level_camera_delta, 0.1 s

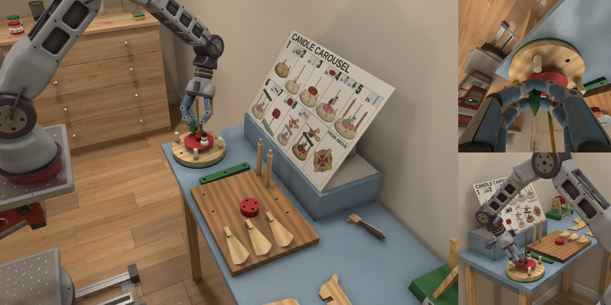R -115 637 974, -19 86 -48, 95 3 -32, 0, tips 18 -7 144, 18 5 143, -18 14 146, -18 -14 146. Base. Camera 727, 0 62 79, 100 0 0

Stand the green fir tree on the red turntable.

R499504500499500500500t500504498i500493497m500484493r500516493 B500500500
